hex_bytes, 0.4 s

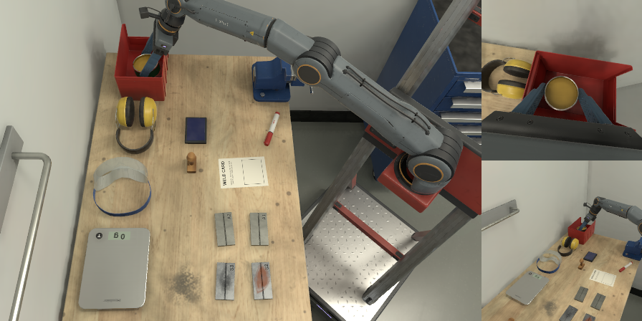R -239 1091 984, -48 88 -9, -7 6 100, 83. Camera 1193, 6 86 50, 100 -7 0

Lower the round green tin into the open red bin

71D8279A781B7C8812741
